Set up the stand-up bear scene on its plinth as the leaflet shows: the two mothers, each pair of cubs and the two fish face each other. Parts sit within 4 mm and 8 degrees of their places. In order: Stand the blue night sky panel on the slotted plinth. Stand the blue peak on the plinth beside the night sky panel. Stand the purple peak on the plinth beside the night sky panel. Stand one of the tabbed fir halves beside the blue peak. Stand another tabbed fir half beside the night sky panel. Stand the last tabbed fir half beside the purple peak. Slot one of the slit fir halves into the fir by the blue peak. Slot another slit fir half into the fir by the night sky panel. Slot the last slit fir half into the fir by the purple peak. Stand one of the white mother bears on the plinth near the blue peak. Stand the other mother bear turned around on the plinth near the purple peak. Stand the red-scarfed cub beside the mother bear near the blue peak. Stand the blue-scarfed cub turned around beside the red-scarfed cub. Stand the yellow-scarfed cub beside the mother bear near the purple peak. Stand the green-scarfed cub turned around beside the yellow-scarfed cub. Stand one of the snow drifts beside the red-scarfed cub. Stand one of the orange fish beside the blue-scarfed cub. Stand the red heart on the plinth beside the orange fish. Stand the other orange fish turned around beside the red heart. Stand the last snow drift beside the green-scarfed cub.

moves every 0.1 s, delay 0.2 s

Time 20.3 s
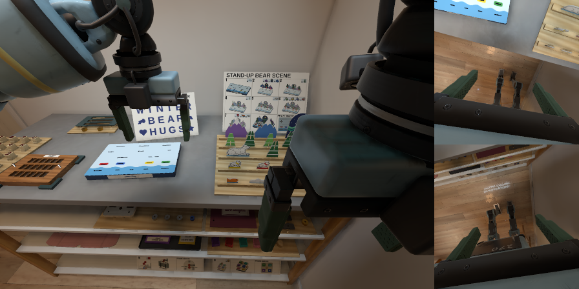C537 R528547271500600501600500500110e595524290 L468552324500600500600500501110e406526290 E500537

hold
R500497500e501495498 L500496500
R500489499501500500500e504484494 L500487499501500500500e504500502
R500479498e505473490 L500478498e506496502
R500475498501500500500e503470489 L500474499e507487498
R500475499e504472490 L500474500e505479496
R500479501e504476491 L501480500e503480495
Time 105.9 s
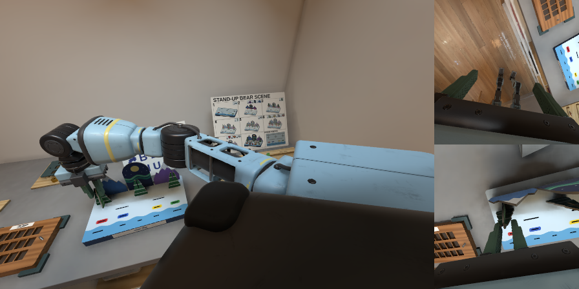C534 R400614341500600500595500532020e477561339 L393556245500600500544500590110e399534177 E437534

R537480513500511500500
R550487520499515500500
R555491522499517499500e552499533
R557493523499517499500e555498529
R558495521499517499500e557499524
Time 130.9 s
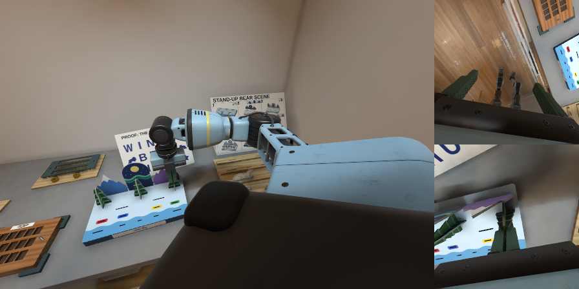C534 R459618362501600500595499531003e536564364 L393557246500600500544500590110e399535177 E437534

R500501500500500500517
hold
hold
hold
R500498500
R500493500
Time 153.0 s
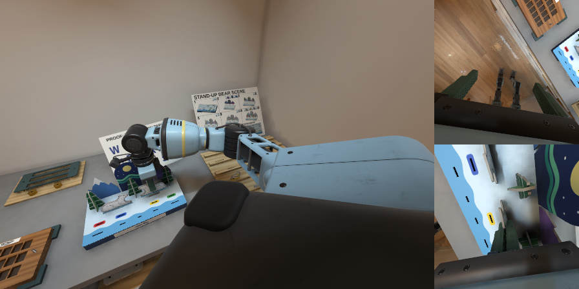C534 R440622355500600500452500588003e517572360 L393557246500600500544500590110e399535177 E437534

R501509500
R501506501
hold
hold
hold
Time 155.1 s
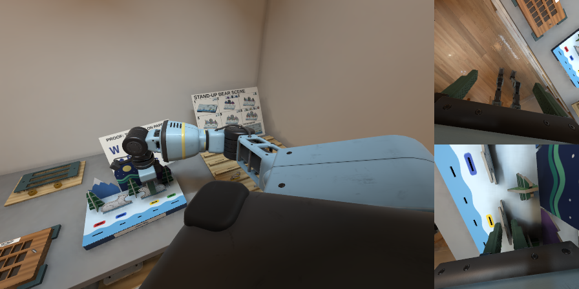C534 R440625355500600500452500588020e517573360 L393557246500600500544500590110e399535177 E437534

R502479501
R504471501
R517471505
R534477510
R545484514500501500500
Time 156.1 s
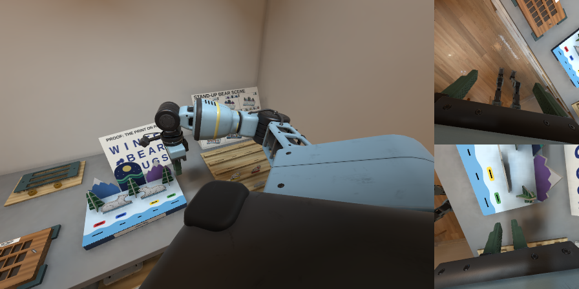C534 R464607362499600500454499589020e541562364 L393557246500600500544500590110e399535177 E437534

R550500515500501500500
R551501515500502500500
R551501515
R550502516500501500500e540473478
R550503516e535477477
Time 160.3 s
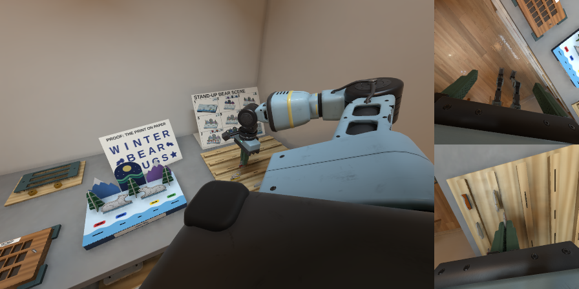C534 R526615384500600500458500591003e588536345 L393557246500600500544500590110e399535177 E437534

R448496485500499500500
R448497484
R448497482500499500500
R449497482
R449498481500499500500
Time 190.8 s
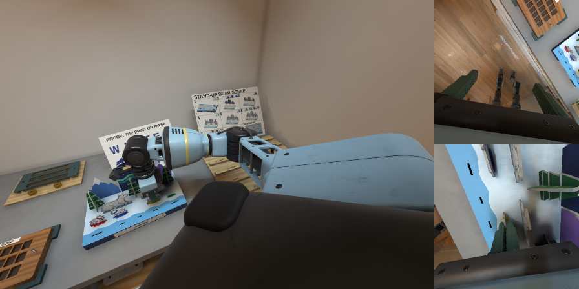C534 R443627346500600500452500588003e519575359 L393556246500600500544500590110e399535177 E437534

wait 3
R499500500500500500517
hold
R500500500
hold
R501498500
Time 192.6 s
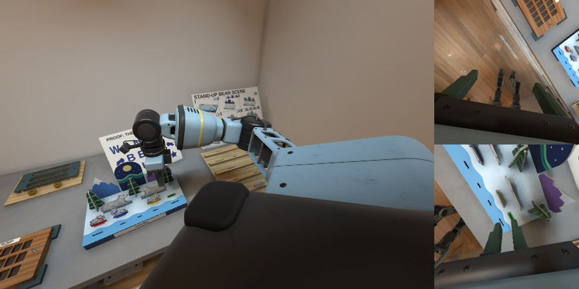C534 R453609350499600501476499597020e531566363 L393556246500600500544500590110e399534177 E437534

R551496521500537500500
R551498521500537499500
R550499521499538500500
R550499521499538500500
R551500521499537500500e543471478
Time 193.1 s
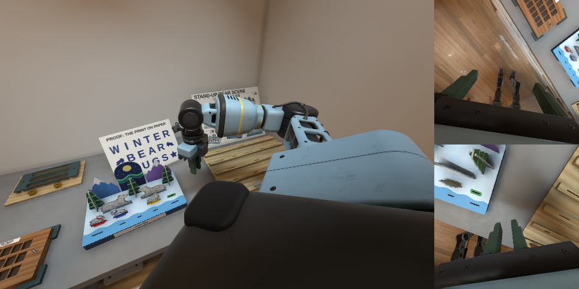C534 R481605362500600501545499589020e561554361 L393556246500600500544500590110e399534177 E437534

R551501521500537500500e538473476
R550502521500538500500
R552503521499538499500
R551503521499537500500
R551503521500537500500
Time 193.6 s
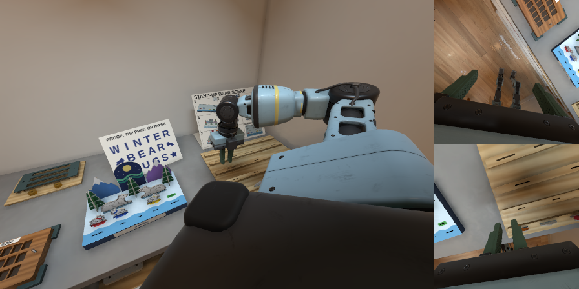C534 R512606375500600501595500530020e584537349 L393556246500600500544500590110e399534177 E437534

R550504521500537499500e517488481
R551506522500538499500e514492483
R551507522500538500500e511493486
R550508521500536500500e508495489
R546509519500534500500e506498493
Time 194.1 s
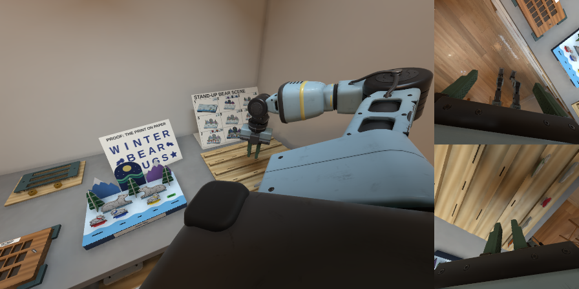C534 R537608386500600500594500466020e594529338 L393556246500600500544500590110e399535177 E437534

R542512517500531500500
R533513514500525500500
R525514511500518499500
R514514507500510499500
R506512503500504500500
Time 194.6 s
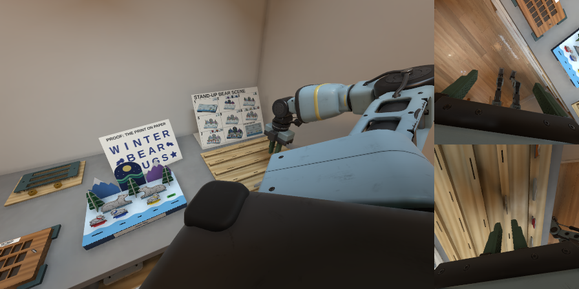C534 R564614397500600500551500414020e597528334 L393556246500600500544500590110e399535177 E437534

R502506500500502500500
R501501500
hold
hold
R500510499501499500500
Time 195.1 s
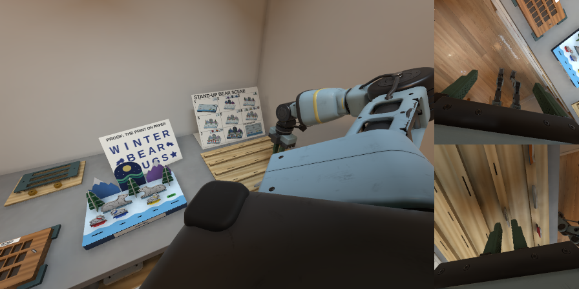C534 R568618399500600499542499409020e596529336 L393556246500600500544500590110e399535177 E437534

R500520498
R500522499
R500518500
R500511500
R500505500500500500481
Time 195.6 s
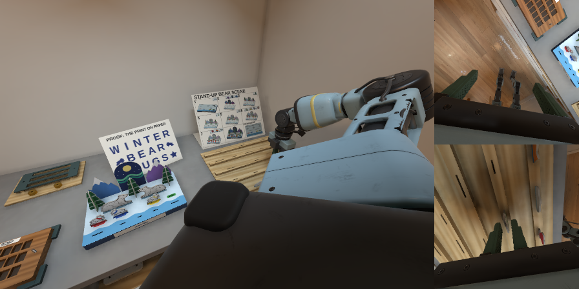C534 R568625398500600500542500409020e595531337 L393556246500600500544500590110e399535177 E437534

hold
hold
hold
R500498500
R500492500
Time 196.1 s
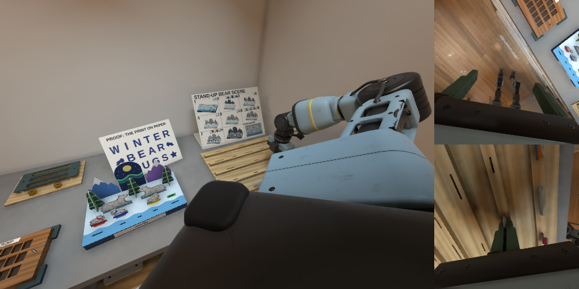C534 R568628398500600500542500409003e595532338 L393556246500600500544500590110e399535177 E437534

R499485499500499500500
R492478496500493500500
R483475493500486500500
R470479488500476500500e503497495
R459484484500467500500
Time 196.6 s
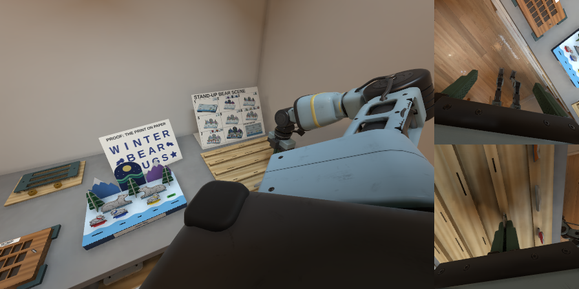C534 R567622398500600500546500411003e596530336 L393556246500600500544500590110e399535177 E437534

R455489482500463500500
R454492482500462500500
R454494482500462500500
R454495481500462500500
R454496481500462501500
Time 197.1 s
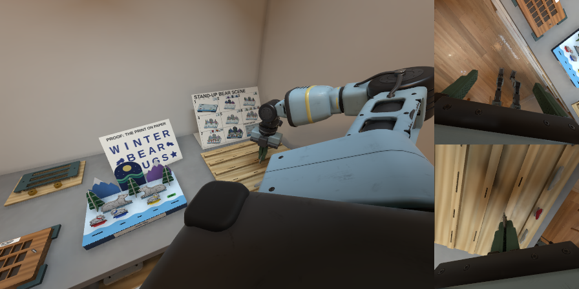C534 R548614390500600501585500447003e595529337 L393556246500600500544500590110e399534177 E437534

R454497482499462501500e486516518
R454498482500462500500e482519520
R453498482500462500500e478519521
R454499481500462500500
R454499482500462500500
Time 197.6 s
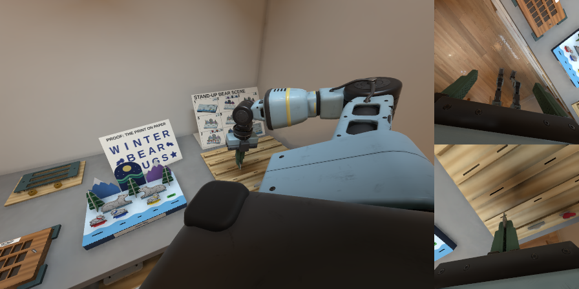C534 R520611379500600500597500525003e587536346 L393556246500600500544500590110e399534177 E437534

R454501482500462500500
R454502482500462501500
R454502482500462501500
R454503482501463500500
R454505482501463500500
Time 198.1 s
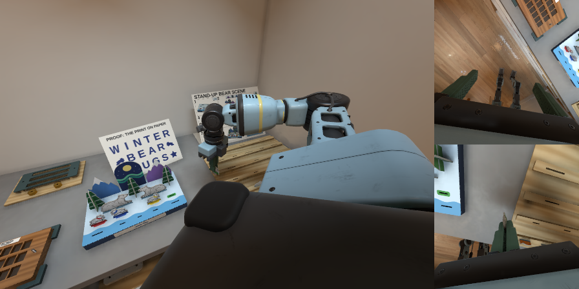C534 R495611369500600500555501583003e571548357 L393556245500600500544500590110e399534177 E437534

R454505482500462500500e455523509
R455507483500463501500e455519506
R458509484501465501500e457517503
R465514485501470500500e463516500
R472513489500477501500
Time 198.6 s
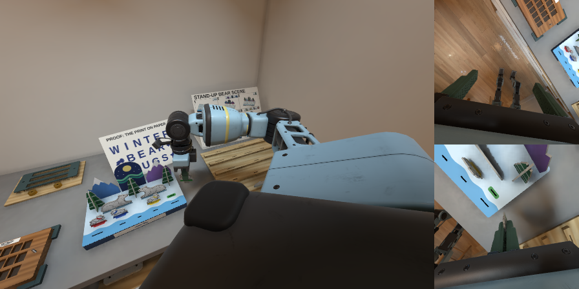C534 R472614360500600499494501600003e546562363 L393556246500600500544500590110e399534177 E437534

R484515494500487501500
R494515498500495500500
R498508499500498500500
hold
hold
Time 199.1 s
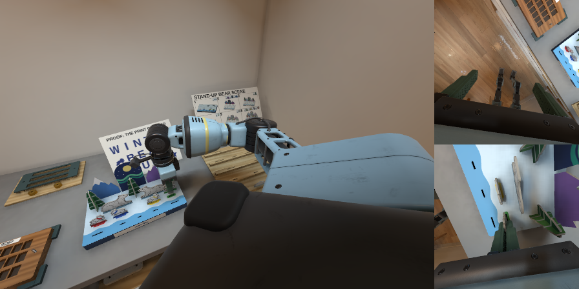C534 R457622354500600500452500588003e533568363 L393557246500600500544500590110e399535177 E437534

hold
hold
R501502501
R501505501
R500506501
R500506500
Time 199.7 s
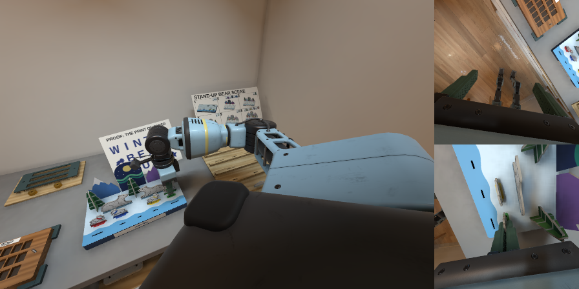C534 R457623354500600500452500588003e533569363 L393557246500600500544500590110e399535177 E437534

R500505500
R500505500
R500506500
R500508500
R500506501
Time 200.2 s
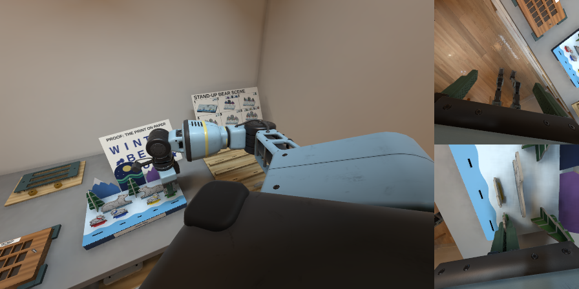C534 R457626354500600500452500588003e533570363 L393557246500600500544500590110e399535177 E437534

hold
hold
hold
R500500501
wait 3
R500501501500500500517
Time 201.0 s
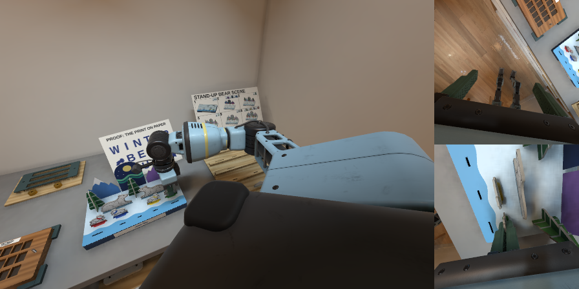C534 R457627354500600499452501588003e533570363 L393557246500600500544500590110e399535177 E437534

hold
R500500500
hold
hold
R500494500
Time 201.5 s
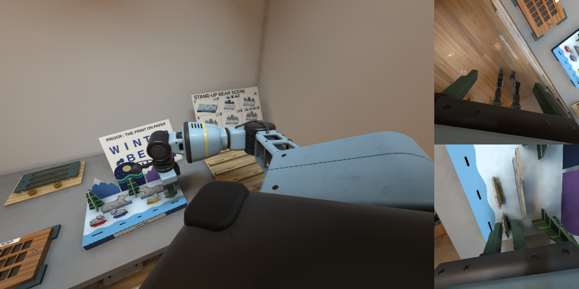C534 R457628354500600499452501588020e533570362 L393557246500600500544500590110e399535177 E437534

R500487500
R500478500
R502470500
R511467501501501500500
R522468503
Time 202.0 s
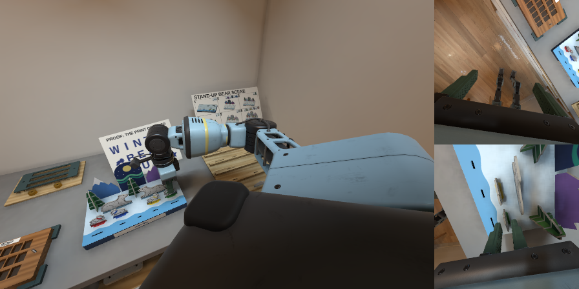C534 R457620354500600499452500588020e533569363 L393557246500600500544500590110e399535177 E437534

R536477505
R546487507499501500500
R551494508
R551497508500501500500
R550500508500501499500
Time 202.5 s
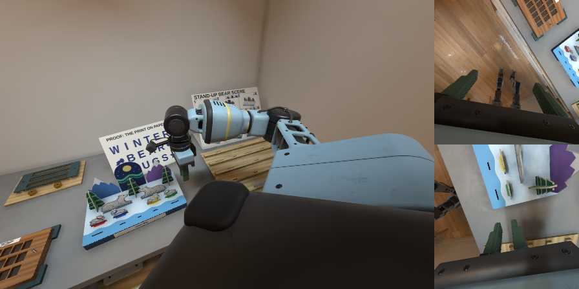C534 R474608357499600500454500589020e548560363 L393557246500600500544500590110e399535177 E437534

R550502508499501499500
R551503508499502500500
R551504508e545469472
R551506508500501500500e538474471
R550507508500501500500e535475469
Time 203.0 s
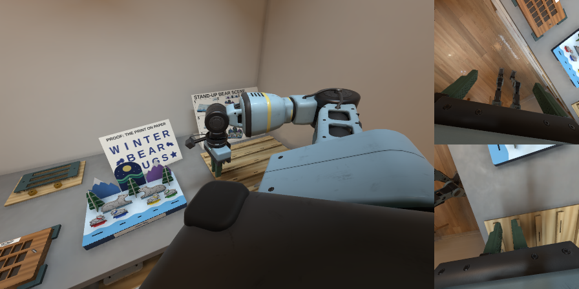C534 R503608361500600500456500590020e576543354 L393557246500600500544500590110e399535177 E437534

R550509508500501500500e530477469
R549511508500501500500e525481470
R546512508e520485473
R542514507500501499500e516489478
R534516505
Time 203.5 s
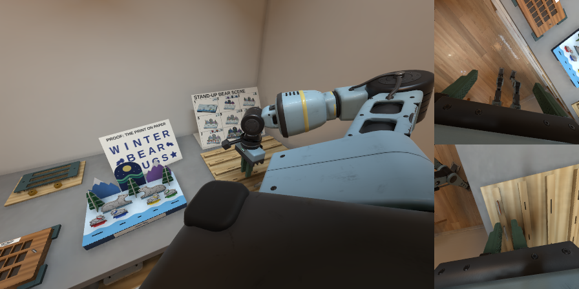C534 R530613366499600500457500590020e595530338 L393557246500600500544500590110e399535177 E437534

R526517504501501500500
R516516503
R507513501
R501509500
hold
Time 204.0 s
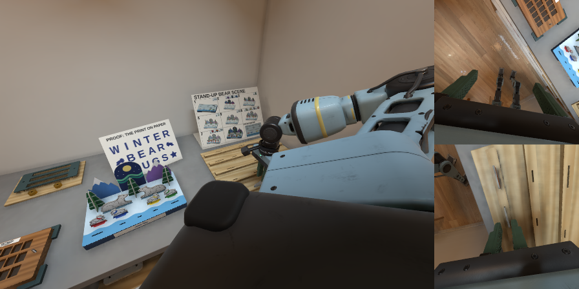C534 R545621368500600500458500591020e600527330 L393556246500600500544500590110e399535177 E437534

hold
hold
R499507501
R498514502500501500500
R498514501
R499511500
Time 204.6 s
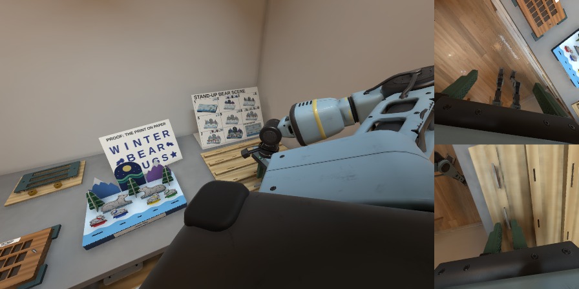C534 R545624368500600500458500591020e599528332 L393556246500600500544500590110e399535177 E437534

R500507500
R500504500
R500502500
hold
hold
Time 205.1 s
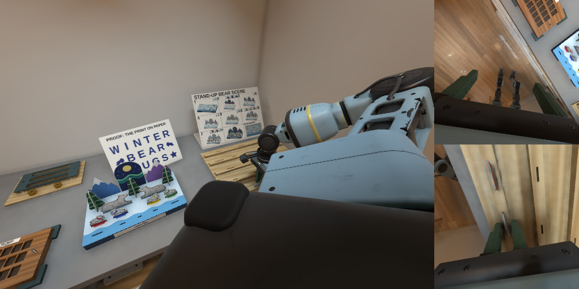C534 R544629369500600500459500591020e597529335 L393556246500600500544500590110e399535177 E437534

R500500500500500500481
hold
hold
hold
R500498501
